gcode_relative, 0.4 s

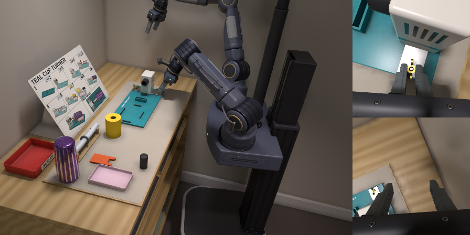R 518 -444 301, 30 -16 -94, -47 -88 0, 60. L 431 -244 47, 44 1 -90, 4 -100 1, 13. Base. Camera 313 1292 892, 1 -84 -55, -99 -7 9

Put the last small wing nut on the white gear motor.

T2 G91 G1 X0.3 Y-0.5 Z-1.7 A0.3 B0.2 C-0.1 S0.0
